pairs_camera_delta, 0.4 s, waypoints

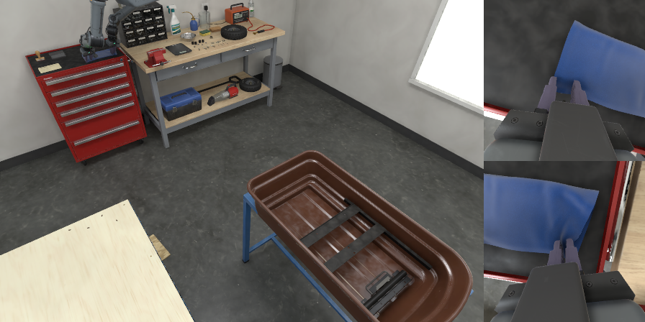R -1061 -898 2545, -31 52 80, 61 -53 59, 10. L -1219 -811 2458, -37 37 85, 72 -47 51, 30. Base. Camera 2049, 0 -74 -68

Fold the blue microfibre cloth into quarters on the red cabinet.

R: position x=+1 y=+0 z=+0 rotation rx=+0.0 ry=+0.0 rz=+0.0 grip=-5 | L: position x=+1 y=+3 z=+1 rotation rx=-0.3 ry=+0.1 rz=-0.2 | base forward=+0 left=+0 turn_left=+0.0
